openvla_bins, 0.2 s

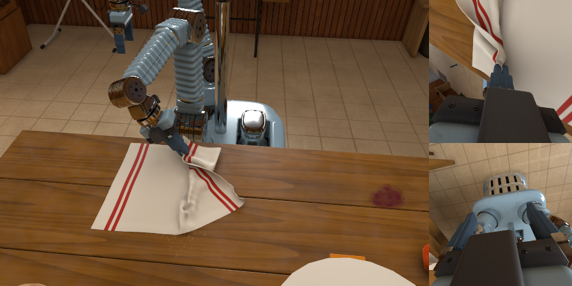R -315 -352 1391, 0 78 63, 10 -63 77, 94. L -87 17 1083, 57 63 53, -82 35 45, 2. Camera 1490, 1 -78 -63

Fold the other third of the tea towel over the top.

128 128 128 128 128 128 255 125 129 129 128 128 127 71
